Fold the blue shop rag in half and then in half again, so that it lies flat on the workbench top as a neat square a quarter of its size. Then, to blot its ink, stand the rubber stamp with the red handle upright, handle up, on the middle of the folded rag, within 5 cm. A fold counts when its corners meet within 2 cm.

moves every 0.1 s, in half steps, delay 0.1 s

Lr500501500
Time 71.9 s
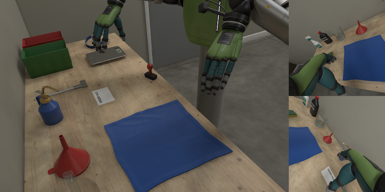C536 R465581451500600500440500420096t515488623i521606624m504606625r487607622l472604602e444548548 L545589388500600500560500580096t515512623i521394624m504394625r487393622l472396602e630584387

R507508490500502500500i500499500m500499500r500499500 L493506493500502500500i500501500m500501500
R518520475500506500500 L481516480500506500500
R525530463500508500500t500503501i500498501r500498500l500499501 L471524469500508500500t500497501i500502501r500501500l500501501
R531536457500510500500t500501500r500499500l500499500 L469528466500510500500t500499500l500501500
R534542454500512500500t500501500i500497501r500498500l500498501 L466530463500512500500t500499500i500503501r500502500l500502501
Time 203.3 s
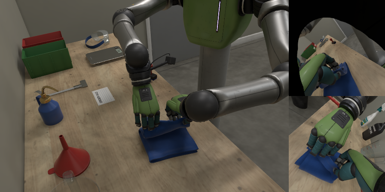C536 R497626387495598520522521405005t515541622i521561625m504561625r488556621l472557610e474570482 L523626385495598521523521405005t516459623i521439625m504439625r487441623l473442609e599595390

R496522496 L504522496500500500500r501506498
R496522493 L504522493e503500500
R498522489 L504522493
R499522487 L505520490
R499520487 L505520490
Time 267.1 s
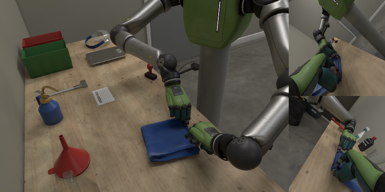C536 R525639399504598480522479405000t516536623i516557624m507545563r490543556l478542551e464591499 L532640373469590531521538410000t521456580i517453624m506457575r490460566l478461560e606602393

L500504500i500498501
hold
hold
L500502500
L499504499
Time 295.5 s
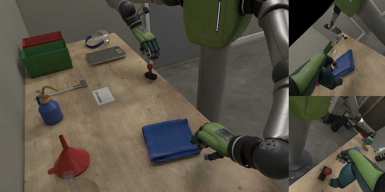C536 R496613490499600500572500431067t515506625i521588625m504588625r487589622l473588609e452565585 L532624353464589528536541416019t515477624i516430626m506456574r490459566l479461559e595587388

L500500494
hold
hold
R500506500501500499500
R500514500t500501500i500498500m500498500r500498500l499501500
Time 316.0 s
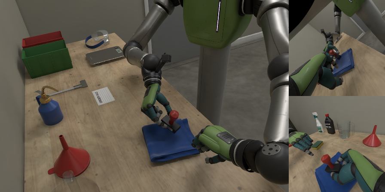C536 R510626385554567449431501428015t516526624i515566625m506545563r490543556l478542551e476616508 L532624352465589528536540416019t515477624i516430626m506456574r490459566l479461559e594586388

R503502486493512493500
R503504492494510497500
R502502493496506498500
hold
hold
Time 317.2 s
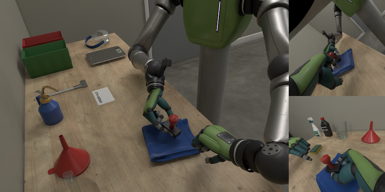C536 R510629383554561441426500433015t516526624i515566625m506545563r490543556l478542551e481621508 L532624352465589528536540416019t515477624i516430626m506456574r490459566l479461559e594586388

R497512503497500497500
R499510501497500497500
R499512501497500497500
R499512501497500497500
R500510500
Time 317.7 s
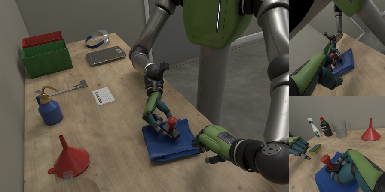C536 R509632383555558440426501433015t516526624i515566625m506545563r490543556l478542551e482623511 L532624352465589528536540416019t515477624i516430626m506456574r490459566l479461559e594586388

R500510500
R501508499
R500506500i501491498
R500504500
R500504500
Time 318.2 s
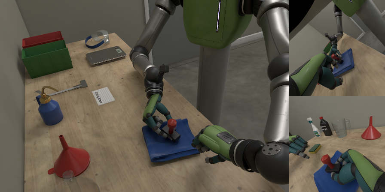C536 R509634383555558440426501433015t516526624i515566625m506545563r490543556l478542551e482624511 L532624352465589528536540416019t515477624i516430626m506456574r490459566l479461559e594586388

R500504500
R500504500
R500504500
R500504500
R500504500
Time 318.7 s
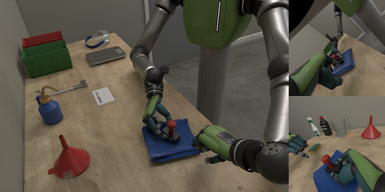C536 R509635383555558440426501433015t516526624i515566625m506545563r490543556l478542551e483624511 L532624352465589528536540416019t515477624i516430626m506456574r490459566l479461559e594586388

R500504500
R500504500
R501504499e497498500
R501506499
R500504500
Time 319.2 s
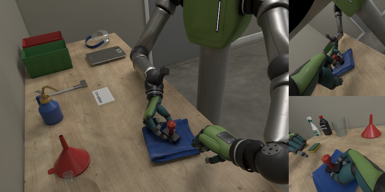C536 R509636383555558440426501433015t516526624i515566625m506545563r490543556l478542551e483624511 L532624352465589528536540416019t515477624i516430626m506456574r490459566l479461559e594586388

R500504500
R500502500
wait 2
Ri501491498
Rt500507499i501493498m500499502r500500502l501499501
Rt499503499i500498499m500497504r500497503l501498504
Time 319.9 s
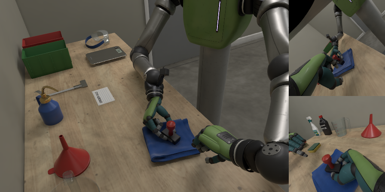C536 R509637383555558440426501433015t516525624i515566625m506545563r490543556l478542551e483624511 L532624352465589528536540416019t515477624i516430626m506456574r490459566l479461559e594586388

Rt500499500i500503500m500499509r500498506l500499505
Rt500499500i500504500m500500506r500498508l500498507
Rm500500504l500499506
Rt500498500i500502500m500500502r500500504l500498505
Rt500496500i500503500m500500502l500500504
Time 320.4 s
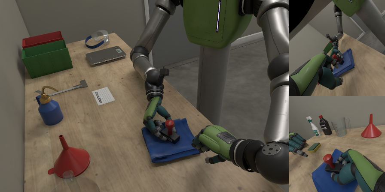C536 R510637383555558440426501433018t515524624i515570625m506543571r490540565l479539560e483624511 L532624352465589528536540416019t515477624i516430626m506456574r490459566l479461559e594586388

Rt500497500m500500502
Rm500500502
Rt500498500i500502500m500500502
Rt500496500i500503500l500500499
hold
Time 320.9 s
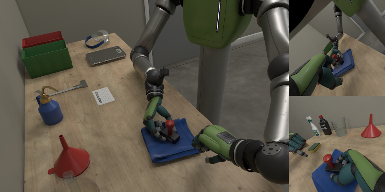C536 R509637383555558440426501433024t515520624i515574625m507543574r490540566l479539562e483624511 L532624352465589528536540416019t515477624i516430626m506456574r490459566l479461559e594586388

Rt500498500
Rt500498500i500501500
Rt500495500i500505500l500500499
hold
Rl500501499
hold
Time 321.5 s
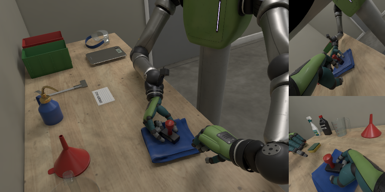C536 R509637383555558440426501433033t515514624i515580625m506543574r490540566l479539560e483624511 L532624352465589528536540416019t515477624i516430626m506456574r490459566l479461559e594586388

hold
hold
hold
R497492503 L501496499
R494482508l500499500 L504492499t500503500i499497500
R490474512 L507486499t500505500i499495500
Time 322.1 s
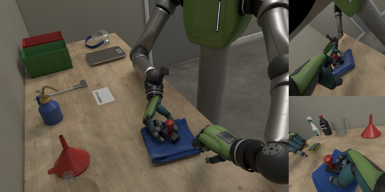C536 R509635384555558440426501433034t515513624i515580625m506543574r490540566l479540560e482624512 L532623352465589528536540416020t515478624i515429626m506456574r490459566l479461559e594586388

R488470514t500498500i500502500 L510484499t500502500i500497500
R485462516 L511478498t500506500i500494500
R481454521t500498500i500503500 L514472495t500502500i500498500
R476448525t500493500i500507500e467478514 L516468493t500507500i500493500
R475442526t500498500i500502500 L519466494t500501500i500499500
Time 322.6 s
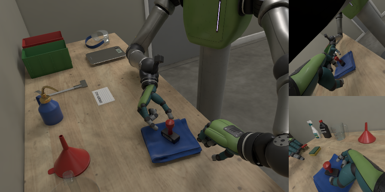C536 R504623389555558440426501433038t515510624i515584625m506543574r490540566l479539560e475620515 L536617351465589528536540416029t515484624i515423626m506456574r490459566l479461559e598585387

R476440527t501493500i500506500 L521462494t500506500i500494500
R476438527t501498500i500502500 L521460494t500502500i500499500
R478442526t500492500i500507500e468472513 L519464494t500507500i500493500e520478492
R478446523t500489500i500511500 L517468495t500502500i500498500
R484458518500500500500t500485499i500512499 L516474496t500507500i500493500e519482494
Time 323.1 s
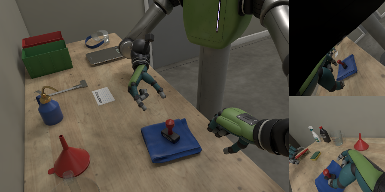C536 R498607396555558440426501433053t515501624i515593626m506543574r490540566l479539560e467613519 L541607349465589528536540416039t515490624i515416626m506456574r490459566l479461559e603580385

R487468512t500487499i500512498 L511478498t500510500i500490500
R491478508 L509484497t500515500i500485500
R494486505 L504490499t500517499i500486499
R497494503 L503496500t501513499i501489498
hold
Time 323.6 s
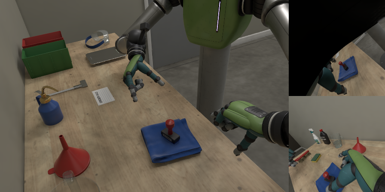C536 R496602399555558440426500433072t515488623i515605624m506543574r490540566l479539560e465611519 L543603349465589528536540416068t515510624i515398625m506456574r490459566l479461559e605578384

Li500497499
L500500500
hold
hold
hold
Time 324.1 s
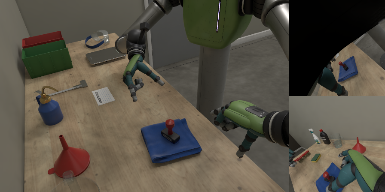C536 R496602399555558440426500433072t515488623i515605624m506543574r490540566l479539560e465611519 L543603349465589528536540416072t515512623i515395624m506456574r490459566l479461559e605578384

hold
hold
hold
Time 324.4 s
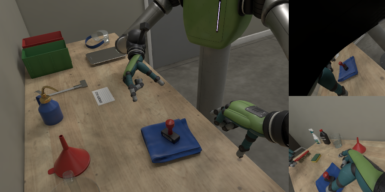C536 R496602399555558440426500433072t515488623i515605624m506543574r490540566l479539560e465611519 L543603349465589528536540416072t515512623i515395624m506456574r490459566l479461559e605578384

hold
hold
hold
hold
hold
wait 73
done
